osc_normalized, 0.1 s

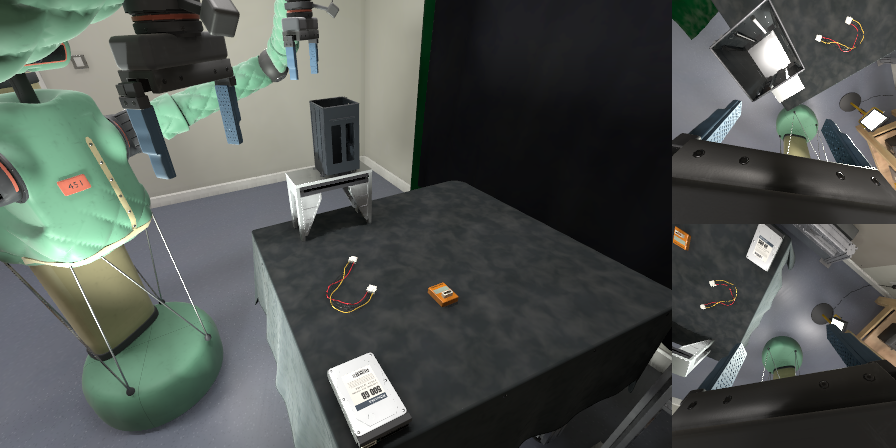R 829 -214 1205, 0 0 -100, 0 -100 0, 110. L 694 332 1225, 0 0 -100, 0 -100 0, 110. Camera 1125 -499 1325, -34 78 -53, 93 37 -5

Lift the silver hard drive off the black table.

[0.023, 0.007, -0.026, -0.002, 0.001, -0.014, -1.00, 0.000, 0.000, 0.000, 0.000, 0.000, 0.000, -1.00]
